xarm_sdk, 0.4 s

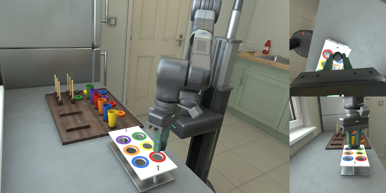R 500 380 150, 0 0 -100, 90 44 0, 29. Base. Camera 836 800 523, -49 -78 -39, -86 50 9
arm.set_servo_cartesian([500.1, 380.4, 149.7, 179.9, 0.3, 116.4])
arm.set_gripper_position(221)
base.move(0.0, 0.0, 0.0)

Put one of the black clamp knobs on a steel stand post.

arm.set_servo_cartesian([500.6, 382.5, 144.1, 179.8, 0.2, 116.4])
arm.set_gripper_position(0)
base.move(0.1, -0.1, 0.0)
